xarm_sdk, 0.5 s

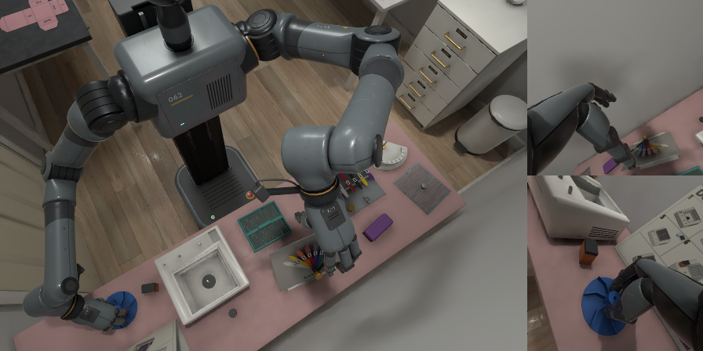R 413 -517 24, 0 0 -100, 86 52 0, 23, tips 17 26 124, 25 65 125, 6 65 124, -13 40 66. L 590 12 462, 0 0 -100, -100 0 0, 96, tips 17 13 122, 29 -106 123, 6 -107 125, -18 -107 121. Base. Camera 612 -144 1043, -31 23 -92, 54 84 3
right.set_servo_cartesian([413.0, -517.5, 24.1, 180.0, -0.1, 121.1])
right.set_gripper_position(202)
right.move_thumb(16.7, 25.8, 123.8)
right.move_index(25.1, 65.1, 125.1)
right.move_middle(5.6, 65.3, 124.2)
right.move_ring(-13.1, 40.1, 66.2)
left.set_servo_cartesian([590.4, 12.0, 461.6, 180.0, 0.0, -90.0])
left.set_gripper_position(850)
left.move_thumb(16.8, 12.6, 122.0)
left.move_index(29.1, -106.0, 123.5)
left.move_middle(5.6, -106.9, 124.6)
left.move_ring(-18.0, -107.0, 121.0)
base.move(0.0, 0.0, 0.0)

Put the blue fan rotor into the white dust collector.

right.set_servo_cartesian([412.6, -515.6, 45.9, 179.9, -0.1, 121.1])
right.set_gripper_position(52)
right.move_thumb(18.7, 44.8, 117.8)
right.move_index(24.1, 53.6, 122.0)
right.move_middle(5.6, 57.3, 121.2)
right.move_ring(-13.2, 40.2, 60.9)
left.set_servo_cartesian([590.5, 11.9, 461.6, 180.0, 0.0, -90.0])
